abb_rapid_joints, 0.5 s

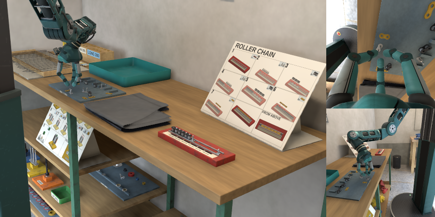R joints -18 34 56 35 -110 64, 482 190 57, 0 -1 -100, 77 -63 0, 15, tips 0 -16 153, 14 8 152, -14 8 152. Torso joints 794. Base. Camera -835 -966 551, 83 45 -33, 49 -87 3
MoveAbsJ [-17.7,33.6,56.2,34.9,-110.3,63.5], vmax, fine, tool0;
g_MoveTo 15.5;
Set_thumb [0.0,-16.0,152.6];
Set_index [13.8,8.0,152.2];
Set_middle [-14.0,8.1,152.2];
Set_torso [794.4];
Set_base [0.0,0.0,0.0];

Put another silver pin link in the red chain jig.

MoveAbsJ [-18.7,35.1,53.0,34.3,-109.6,61.4], vmax, fine, tool0;
g_MoveTo 15.8;
Set_thumb [0.0,-15.8,152.0];
Set_index [14.0,8.5,152.1];
Set_middle [-14.5,7.7,152.3];
